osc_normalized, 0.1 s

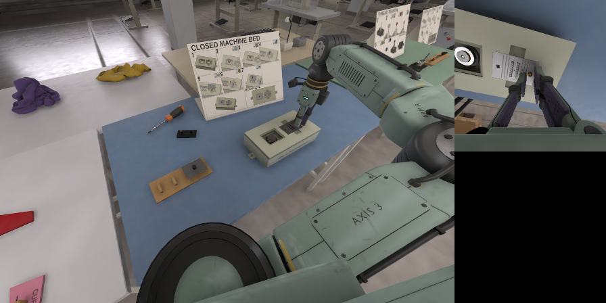R 640 -399 79, 0 0 -100, 54 -84 0, 14. Base. Head -13 51. Camera 230 -18 492, 62 -15 -77, -23 -97 0

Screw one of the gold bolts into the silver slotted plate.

[0.008, -0.001, 0.000, 0.001, 0.000, 0.343, 0.77, 0.000, 0.000, 0.000, 0.000, 0.000]
